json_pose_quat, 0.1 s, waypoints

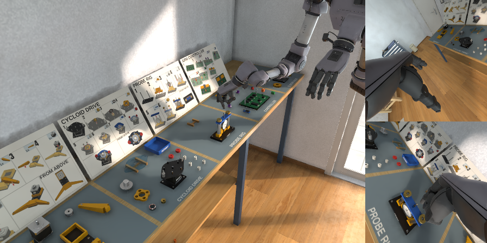R 462 -395 168, -1 0 -100, 69 -72 -1, 0, tips 21 44 80, 20 47 125, 5 43 74, -11 40 66, -27 37 60. L 510 96 453, 0 0 -100, -100 0 0, 96, tips 15 12 123, 26 -105 124, 5 -106 125, -16 -106 122, -40 -102 103. Base. Camera 1461 536 911, -52 -67 -52, -78 63 -3
{"right": {"position": [0.462, -0.395, 0.168], "rotation": [0.001, -0.928, -0.371, 0.004], "gripper": 0.000, "thumb": [0.021, 0.044, 0.080], "index": [0.020, 0.047, 0.125], "middle": [0.005, 0.043, 0.074], "ring": [-0.011, 0.040, 0.066], "little": [-0.027, 0.037, 0.060]}, "left": {"position": [0.510, 0.096, 0.453], "rotation": [0.002, -0.708, 0.706, 0.002], "gripper": 0.096, "thumb": [0.015, 0.012, 0.123], "index": [0.026, -0.105, 0.124], "middle": [0.005, -0.106, 0.125], "ring": [-0.016, -0.106, 0.122], "little": [-0.040, -0.102, 0.103]}, "base": [0.000, 0.000, 0.000]}

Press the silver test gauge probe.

{"right": {"position": [0.464, -0.395, 0.158], "rotation": [0.000, -0.926, -0.379, 0.001], "index": [0.021, 0.048, 0.125], "middle": [0.005, 0.044, 0.074], "little": [-0.027, 0.037, 0.061]}}
